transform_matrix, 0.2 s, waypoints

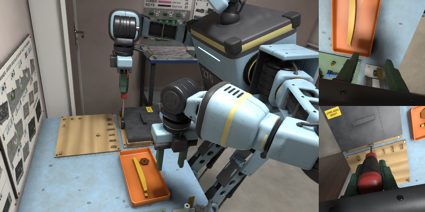R 471 -15 1039, 2 1 -100, 8 100 1, 29. L 393 317 958, 0 0 -100, -100 2 0, 51. Base. Camera 599 758 1399, -30 -82 -48, -95 29 9
right matrix: -0.996 0.082 0.023 0.471 0.082 0.997 0.006 -0.015 -0.022 0.008 -1.000 1.039; gripper: 0.029
left matrix: -0.022 -1.000 -0.001 0.393 -1.000 0.022 -0.004 0.317 0.004 0.001 -1.000 0.958; gripper: 0.051
base: 0.000 0.000 0.000

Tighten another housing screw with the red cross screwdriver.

right matrix: -0.932 0.362 0.011 0.471 0.362 0.932 -0.002 -0.016 -0.011 0.002 -1.000 1.035; gripper: 0.000
left matrix: -0.022 -1.000 -0.002 0.394 -1.000 0.022 -0.004 0.317 0.004 0.002 -1.000 0.958
